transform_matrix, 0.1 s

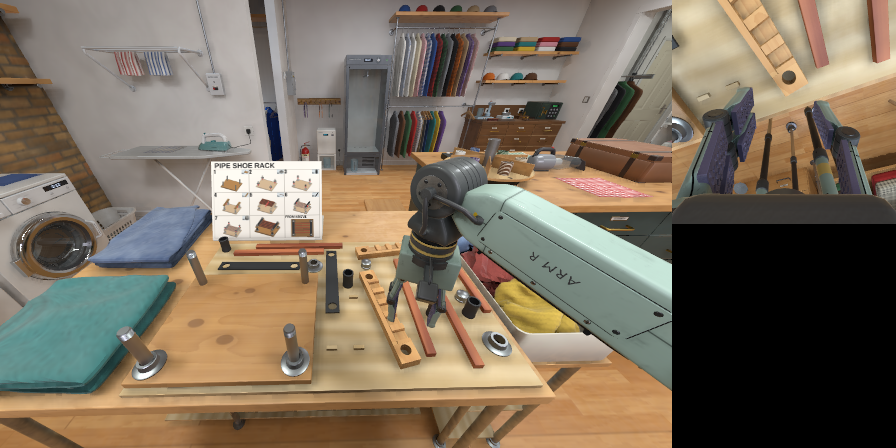R 452 -246 155, -1 1 -100, -62 -79 0, 57. Base. Camera 241 -28 510, 81 -26 -52, -31 -95 0
matrix: 0.786 -0.619 -0.006 0.452 -0.618 -0.786 0.008 -0.246 -0.010 -0.003 -1.000 0.155; gripper: 0.057
base: 0.000 0.000 0.000

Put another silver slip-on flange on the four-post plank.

matrix: 0.726 -0.688 0.000 0.439 -0.688 -0.726 -0.002 -0.305 0.001 0.001 -1.000 0.137
